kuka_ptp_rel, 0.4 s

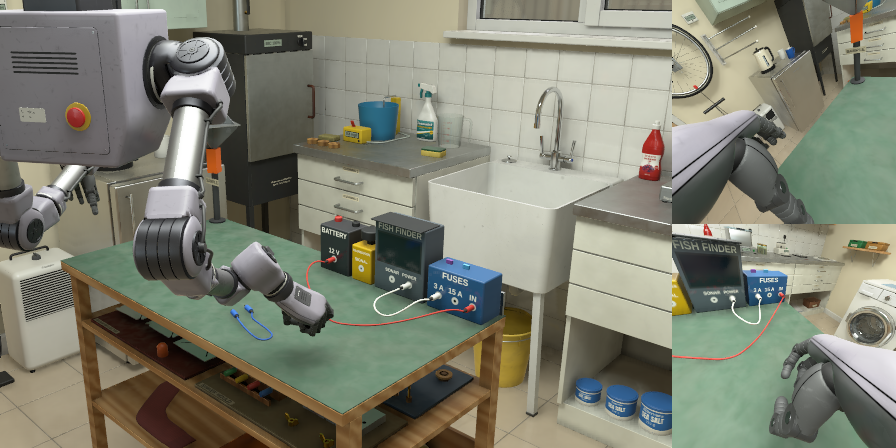R joints -52 7 114 -39 -42 119, 185 -365 56, 41 18 -90, 22 -97 -9, 13, tips 16 27 108, 23 66 109, 5 43 74, -11 40 66, -27 38 59. L joints 4 5 110 -9 -78 38, 499 326 186, 11 -13 -99, -83 -56 -2, 96, tips 15 12 123, 26 -105 124, 5 -106 125, -16 -106 122, -40 -102 103. Torso joints 627. Base. Camera -1128 -755 741, 92 23 -32, 24 -97 0

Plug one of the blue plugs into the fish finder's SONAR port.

R: PTP_REL {A1 -0.60, A2 1.24, A3 0.08, A4 0.10, A5 -0.13, A6 1.10}
R: GRIP(13.3)
L: PTP_REL {A1 -0.40, A2 -0.82, A3 0.22, A4 -0.55, A5 0.08, A6 -0.17}
SET_base({forward 37.9, left 76.0, turn_left 6.12})
